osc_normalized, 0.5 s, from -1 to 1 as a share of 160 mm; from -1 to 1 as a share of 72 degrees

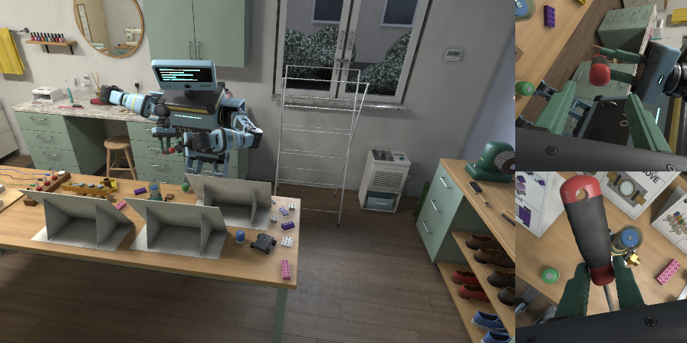R 439 -8 297, 47 21 -86, 77 -56 29, 26. L 497 105 360, -41 -78 -48, -49 -25 83, 56. Base. Camera 1738 774 1057, -84 -18 -52, -23 97 3

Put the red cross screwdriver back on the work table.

[0.000, 0.000, 0.000, 0.000, 0.000, 0.000, 1.00, -0.004, 0.002, -0.001, 0.000, 0.000, 0.000, -0.02, -0.164, 0.374, 0.000]
